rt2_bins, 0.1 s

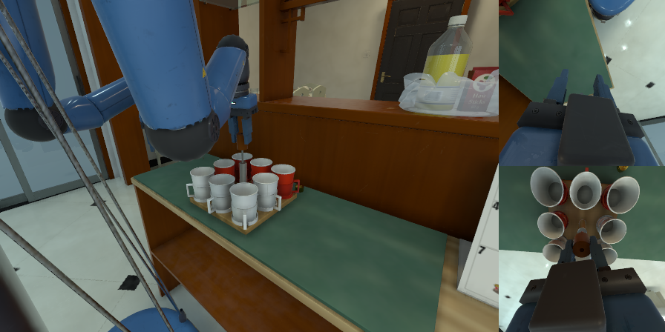R 446 1 219, 13 3 -99, 26 -96 0, 31. L 345 301 157, 1 0 -100, -81 58 -1, 50. Base. Camera -3 -444 393, 68 63 -38, 67 -74 -2

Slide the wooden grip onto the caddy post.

0 129 128 128 128 128 128 194 128 128 128 128 128 128 119 128 128 128
